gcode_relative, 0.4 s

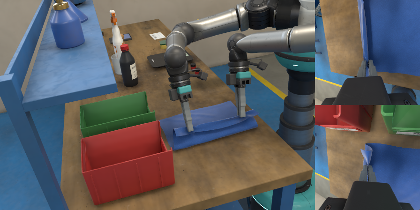R 478 -262 55, 25 27 -93, -63 -68 -37, 2. L 342 -137 55, 35 18 -92, -63 -68 -37, 7. Camera 1175 119 622, -70 -50 -51, -52 85 -12

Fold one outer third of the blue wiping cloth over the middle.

T1 G91 G1 X-9.0 Y-9.1 Z-11.8 A3.1 B-3.2 C0.4 S1.9
T2 G91 G1 X-8.3 Y-10.0 Z-12.7 A3.5 B-3.5 C-0.1 S8.1
